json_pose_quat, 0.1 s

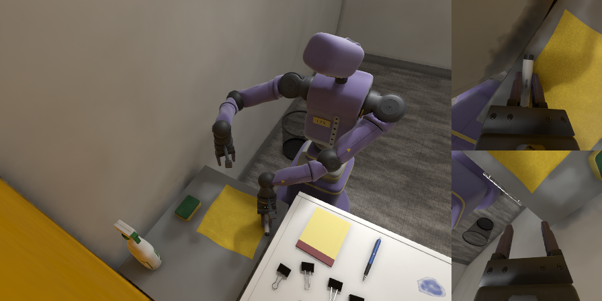R 363 -303 141, -1 0 -100, 77 -64 0, 48. L 473 -63 24, 44 24 -87, 49 -87 0, 16. Camera 894 130 970, -52 -42 -75, -54 84 -9
{"right": {"position": [0.363, -0.303, 0.141], "rotation": [0.001, -0.906, -0.424, 0.002], "gripper": 0.048}, "left": {"position": [0.473, -0.063, 0.024], "rotation": [0.063, -0.935, -0.243, -0.252], "gripper": 0.016}}

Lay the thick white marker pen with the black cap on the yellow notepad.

{"right": {"position": [0.364, -0.303, 0.140]}, "left": {"position": [0.472, -0.065, 0.054], "gripper": 0.000}}
